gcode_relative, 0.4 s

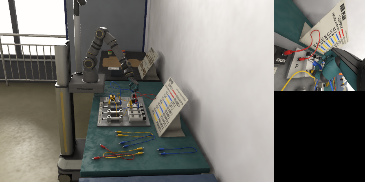R 408 -239 134, -21 -29 -93, 82 -58 -1, 2, tips 16 28 91, 16 46 92, 6 38 52. Base. Camera 270 -1865 832, 9 92 -39, 100 -8 6

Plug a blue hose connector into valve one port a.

G91 G1 X-2.4 Y-0.1 Z1.0 A0.0 B-0.1 C0.0 S0.0
M100 (base) 4.9 -0.5 0.0
